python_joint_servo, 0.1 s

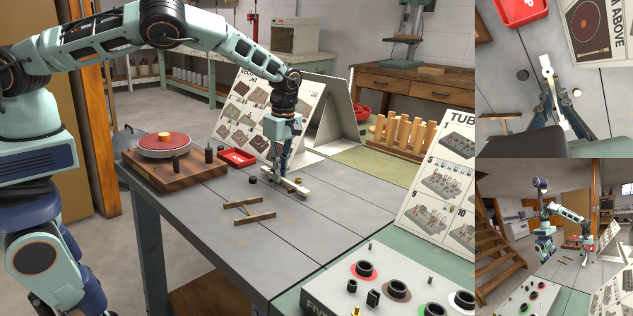R joints 48 69 43 67 -46 60 -90, 598 -275 32, 1 0 -100, 100 -5 1, 11. Torso joints 439. Base. Camera -61 -929 487, 56 73 -40, 79 -61 0
arm.servo_j([0.834, 1.198, 0.745, 1.166, -0.801, 1.054, -1.566])
arm.gripper.move(0.011)
torso.move(0.439)
base.move(0.000, 0.000, 0.000)

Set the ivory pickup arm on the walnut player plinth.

arm.servo_j([0.840, 1.177, 0.750, 1.181, -0.794, 1.061, -1.564])
arm.gripper.move(0.000)
